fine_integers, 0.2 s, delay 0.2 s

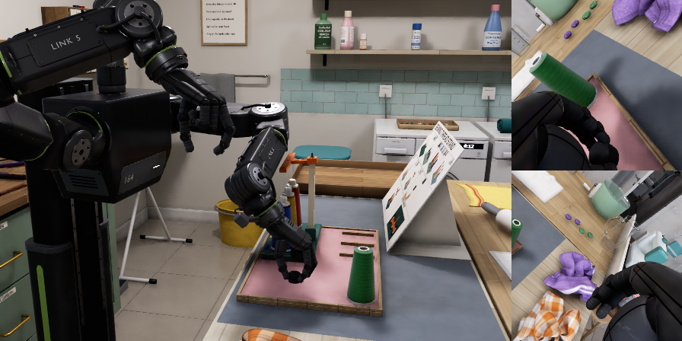R 439 -325 346, 1 -7 -100, 100 9 0, 34, tips 13 16 104, 20 63 106, 5 63 105, -8 34 55, -18 33 50. L 525 -111 50, 0 0 -100, -99 -10 0, 16, tips 13 -26 104, 20 -54 105, 6 -55 105, -8 -34 50, -18 -33 45. Base. Camera 766 -1007 500, -33 91 -25, 94 34 0
43863,-32457,34573,20817,22760,-756,3383,1279,1621,10450,2026,6262,10579,550,6266,10540,-810,3361,5541,-1800,3299,4971,52461,-11067,4993,-23326,21042,-87,1631,1315,-2573,10383,2029,-5417,10479,577,-5512,10523,-832,-3393,5036,-1761,-3288,4550,0,0,0

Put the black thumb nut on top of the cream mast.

43842,-32409,34600,20805,22743,-783,3385,1264,1586,10429,1958,6215,10511,557,6310,10536,-814,3378,5517,-1785,3300,4974,51493,-3697,12315,-19571,24620,17,112,1410,-4178,9881,1828,-4713,10278,458,-4498,10105,-833,-3493,4836,-1761,-3388,4350,2,-2,-1
